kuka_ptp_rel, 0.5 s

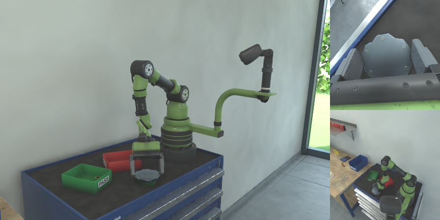R joints -6 59 131 128 51 -24, 284 105 42, 36 47 -81, 79 -61 0, 89. Camera 908 743 451, -73 -65 -21, -67 74 2

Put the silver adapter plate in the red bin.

PTP_REL {A1 0.93, A2 -7.32, A3 3.08, A4 -2.54, A5 -4.04, A6 5.55}
GRIP(79.2)
